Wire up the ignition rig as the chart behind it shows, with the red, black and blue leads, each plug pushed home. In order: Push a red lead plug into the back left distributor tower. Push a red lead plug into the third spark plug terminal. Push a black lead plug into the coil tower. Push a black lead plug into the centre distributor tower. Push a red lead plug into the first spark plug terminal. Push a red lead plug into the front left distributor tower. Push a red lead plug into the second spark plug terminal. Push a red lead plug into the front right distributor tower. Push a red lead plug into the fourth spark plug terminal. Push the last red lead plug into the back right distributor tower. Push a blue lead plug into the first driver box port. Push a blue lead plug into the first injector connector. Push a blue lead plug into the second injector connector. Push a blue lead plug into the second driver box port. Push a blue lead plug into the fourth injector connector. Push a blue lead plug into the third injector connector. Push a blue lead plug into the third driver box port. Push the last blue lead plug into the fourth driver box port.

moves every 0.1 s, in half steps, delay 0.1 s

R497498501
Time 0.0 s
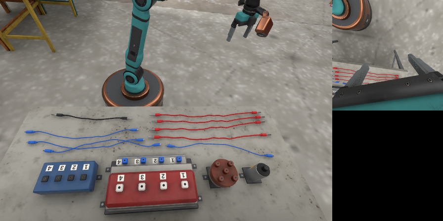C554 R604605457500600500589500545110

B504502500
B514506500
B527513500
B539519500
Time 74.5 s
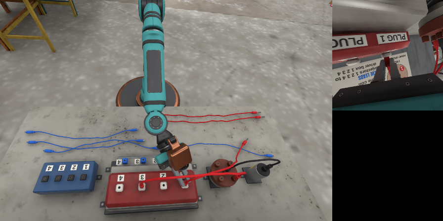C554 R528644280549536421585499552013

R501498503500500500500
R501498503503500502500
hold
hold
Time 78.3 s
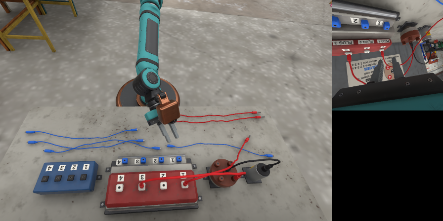C554 R518631316546552428585499553024

R568500554554500534500
R578500556561502538500
R588504555566504542500
R592506553568512543500
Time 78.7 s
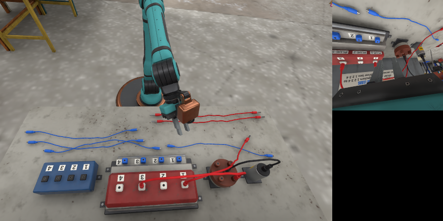C554 R529631325534578448585499553024

R593508548568524538500
R594510542567538533500
R593510535565550527500
R593508529565556522500
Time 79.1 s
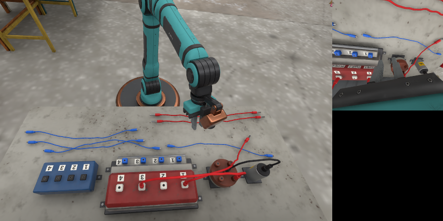C554 R544633332510597478592499540024

R592508523564558517500
R590508519566560511500
R592510517564560505500
R593512513563562500500
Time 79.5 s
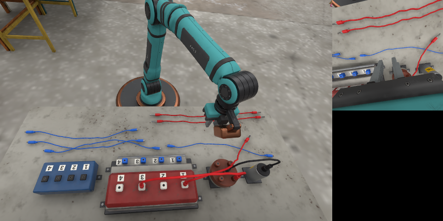C554 R558634335499599511600500508024

R600514509556566494500
R606516504544572492500
R613520498529578492500
R616524494515582492500
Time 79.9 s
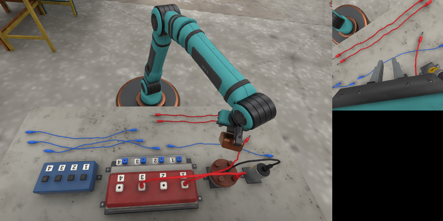C554 R574637336510592537596501470024

R617530487506584493500
R612536482501582497500
R603544482501574497500
R589550485500564497500
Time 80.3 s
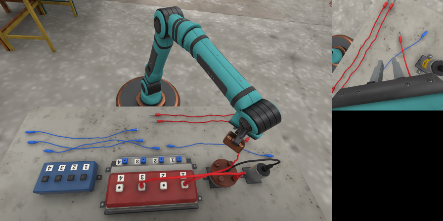C554 R592642334527591531573502431024

R568552490500546497500
R548548495500530497500
R528538498500516497500
R514524500
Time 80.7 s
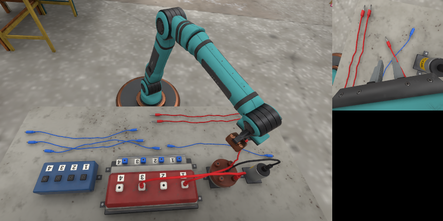C554 R603650333535591524553502415024

R506512501
hold
hold
hold
